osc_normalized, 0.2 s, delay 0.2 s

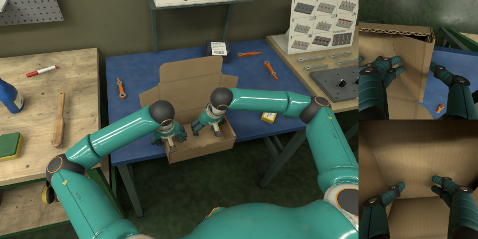R 523 -65 871, 21 5 -98, -6 100 4, 55, tips 0 -37 145, 12 35 147, -12 35 146. L 478 93 907, 23 -13 -97, -4 99 -14, 53, tips 0 31 145, 12 -43 147, -12 -37 147. Base. Camera 23 181 1608, 60 -17 -78, -23 -97 3

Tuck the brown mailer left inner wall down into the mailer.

[0.000, 0.000, 0.019, 0.000, 0.000, 0.000, 0.10, 0.000, 0.000, 0.000, 0.000, 0.000, 0.000, 0.000, 0.000, 0.000, 0.004, 0.014, -0.019, 0.021, -0.010, -0.001, 0.27, 0.000, -0.018, 0.000, 0.000, 0.000, 0.000, 0.000, 0.000, 0.000, 0.000, 0.000, 0.000]
